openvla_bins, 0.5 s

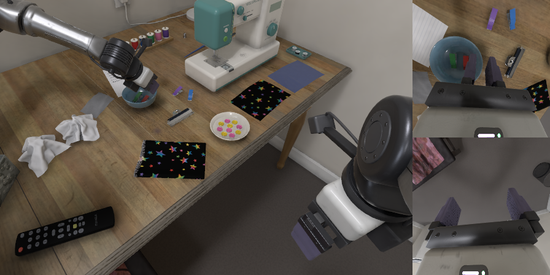R 172 116 333, 0 62 78, 90 -34 27, 94. L -183 -169 822, 29 25 92, 81 44 -38, 22. Base. Camera 590, 2 -67 -74

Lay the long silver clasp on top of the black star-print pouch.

128 128 128 128 128 128 255 187 161 110 132 153 151 174 128 128 128
